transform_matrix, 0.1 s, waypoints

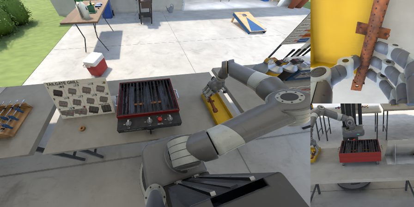R 440 -461 86, 0 0 -100, 1 100 0, 15, tips 0 -15 174, 30 29 177, 0 24 177, -30 19 178. Base. Head -15 55. Camera 10 138 774, 55 -15 -82, -26 -97 0
matrix: -1.000 0.008 0.003 0.440 0.008 1.000 0.000 -0.461 -0.003 0.000 -1.000 0.086; gripper: 0.015; thumb: 0.000 -0.015 0.174; index: 0.030 0.029 0.177; middle: 0.000 0.024 0.177; ring: -0.030 0.019 0.178
base: 0.000 0.000 0.000
head: -0.263 0.960

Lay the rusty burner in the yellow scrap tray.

matrix: -0.999 0.046 0.001 0.417 0.046 0.999 0.004 -0.479 -0.001 0.004 -1.000 0.086; gripper: 0.001; thumb: 0.000 0.013 0.159; index: 0.030 0.014 0.172; middle: 0.000 0.007 0.171; ring: -0.030 0.000 0.170
head: -0.265 0.959
